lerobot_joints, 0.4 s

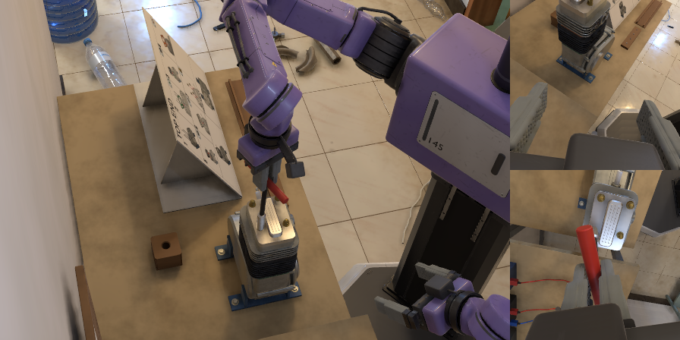R joints 130 58 72 112 74 120 -67, 433 -227 452, 0 0 -100, -98 18 0, 13. L joints 107 65 70 124 -27 -53 -47, 395 63 365, -10 -80 -59, -99 13 0, 94. Torso joints 824. Base. Camera 1100 268 1592, -47 -37 -80, -66 75 5
{"right_j1.pos": 129.9, "right_j2.pos": 57.5, "right_j3.pos": 71.7, "right_j4.pos": 112.5, "right_j5.pos": 74.5, "right_j6.pos": 119.8, "right_j7.pos": -67.4, "right_grip.pos": 14, "left_j1.pos": 106.5, "left_j2.pos": 64.6, "left_j3.pos": 70.2, "left_j4.pos": 124.2, "left_j5.pos": -27.3, "left_j6.pos": -53.1, "left_j7.pos": -47.4, "left_grip.pos": 100, "t1.pos": 824.0, "forward.pos": 0.0, "left.pos": 0.0, "turn_left.pos": 0.0}

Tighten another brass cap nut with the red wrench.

{"right_j1.pos": 125.8, "right_j2.pos": 58.3, "right_j3.pos": 76.4, "right_j4.pos": 112.9, "right_j5.pos": 71.5, "right_j6.pos": 122.4, "right_j7.pos": -11.2, "right_grip.pos": 12, "left_j1.pos": 106.4, "left_j2.pos": 64.6, "left_j3.pos": 70.2, "left_j4.pos": 124.3, "left_j5.pos": -27.3, "left_j6.pos": -53.0, "left_j7.pos": -47.4, "left_grip.pos": 100, "t1.pos": 824.6, "forward.pos": 0.0, "left.pos": 0.0, "turn_left.pos": 0.0}
